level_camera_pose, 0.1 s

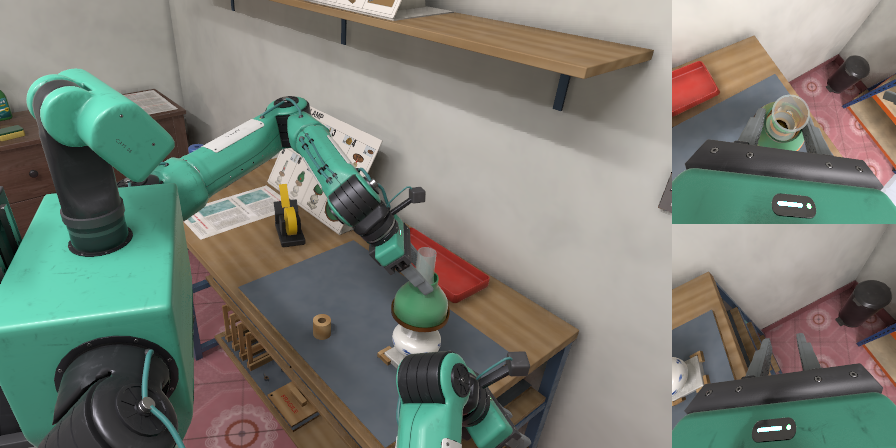R 268 653 492, 67 71 21, 29 0 -96, 37. L 173 588 773, 66 75 -7, -10 0 -100, 54. Camera 821, 1 52 85, 100 -1 0
R567663373567571521529500404037 L543647443566575493490500400054

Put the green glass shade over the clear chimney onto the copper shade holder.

L543647443566575494490501400087
